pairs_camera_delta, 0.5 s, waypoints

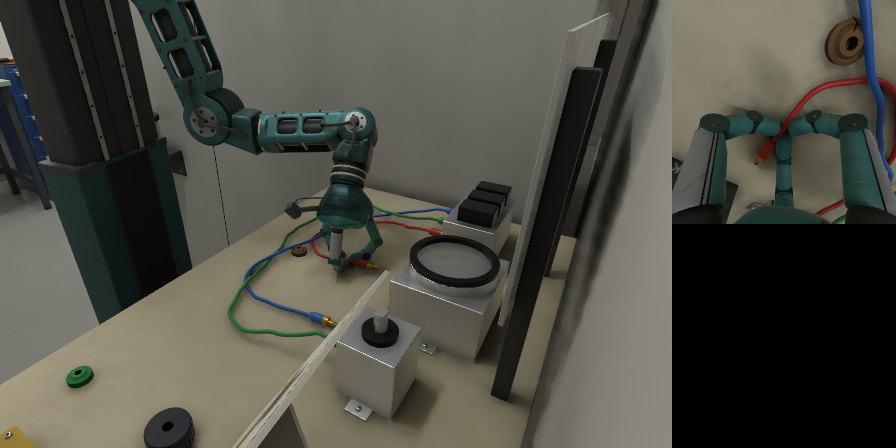R 19 74 767, 3 88 47, 36 -45 82, 12, tips 0 -14 136, 13 7 136, -12 7 136. Base. Camera 429, -1 -88 -48

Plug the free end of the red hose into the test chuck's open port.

position x=+0 y=+0 z=+0 grip=-12 thumb thumb_x=+0 thumb_y=+6 thumb_z=-2 index index_x=-7 index_y=-4 index_z=-3 middle middle_x=+7 middle_y=-4 middle_z=-4 | base forward=+0 left=+0 turn_left=+0.0
